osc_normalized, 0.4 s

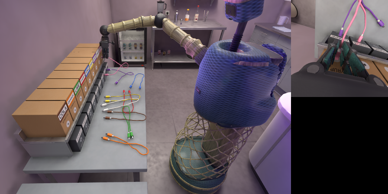R 832 -664 1043, 12 -1 -99, 13 99 0, 15. Base. Camera 675 780 1637, -12 -78 -61, -99 15 1

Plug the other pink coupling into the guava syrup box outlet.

[0.028, -0.006, 0.004, 0.005, -0.001, 0.004, 1.00, -0.001, 0.000, -0.001]
